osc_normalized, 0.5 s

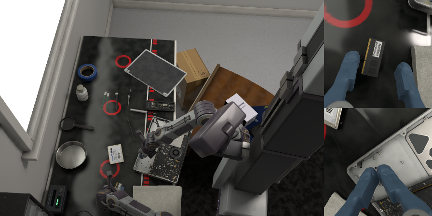R 459 -108 68, 27 5 -96, -45 -88 -18, 0. L 542 78 74, -4 -55 -84, -100 7 0, 44. Base. Camera 301 486 1491, 7 -53 -85, -98 -20 4

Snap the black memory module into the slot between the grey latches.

[0.162, 0.206, -0.015, -0.077, -0.134, 0.539, 1.00, 0.002, -0.025, -0.054, 0.000, 0.000, 0.000, -0.22, 0.000, 0.000, 0.000]
